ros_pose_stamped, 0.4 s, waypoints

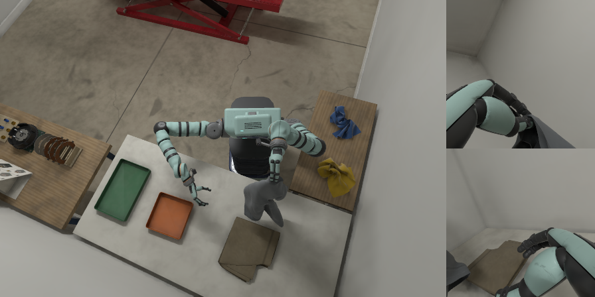R 541 -236 242, 14 85 -50, 99 -16 0, 60, tips 13 3 104, 18 76 106, 3 76 105. L 542 73 672, 90 -7 -42, -42 3 -91, 0, tips 14 -34 105, 17 -44 105, 3 -38 106. Base. Camera 770 -8 1580, -35 -11 -93, -5 99 -10
right_pose: {position: {x: 0.5409, y: -0.2361, z: 0.2418}, orientation: {x: -0.661, y: -0.561, z: -0.379, w: 0.324}}
right_gripper: {position: 0.0604}
right_thumb: {thumb_x: 0.0128, thumb_y: 0.0028, thumb_z: 0.1044}
right_index: {index_x: 0.0177, index_y: 0.0759, index_z: 0.1056}
right_middle: {middle_x: 0.0034, middle_y: 0.0757, middle_z: 0.1053}
left_pose: {position: {x: 0.5421, y: 0.0733, z: 0.6716}, orientation: {x: -0.573, y: 0.619, z: -0.393, w: 0.366}}
left_gripper: {position: 0.0000}
left_thumb: {thumb_x: 0.0140, thumb_y: -0.0336, thumb_z: 0.1047}
left_index: {index_x: 0.0173, index_y: -0.0444, index_z: 0.1049}
left_middle: {middle_x: 0.0030, middle_y: -0.0382, middle_z: 0.1055}
base: {forward: 0.0000, left: 0.0000, turn_left: 0.000}

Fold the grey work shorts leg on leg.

right_pose: {position: {x: 0.5408, y: -0.2361, z: 0.2419}, orientation: {x: -0.661, y: -0.561, z: -0.379, w: 0.324}}
right_gripper: {position: 0.0605}
right_index: {index_x: 0.0177, index_y: 0.0761, index_z: 0.1055}
right_middle: {middle_x: 0.0034, middle_y: 0.0759, middle_z: 0.1053}
left_pose: {position: {x: 0.5417, y: 0.0732, z: 0.6721}, orientation: {x: -0.573, y: 0.619, z: -0.393, w: 0.366}}
left_thumb: {thumb_x: 0.0175, thumb_y: -0.0683, thumb_z: 0.0843}
left_index: {index_x: 0.0159, index_y: -0.0235, index_z: 0.0935}
left_middle: {middle_x: 0.0049, middle_y: -0.0270, middle_z: 0.0986}
base: {forward: 0.0002, left: 0.0002, turn_left: 0.000}
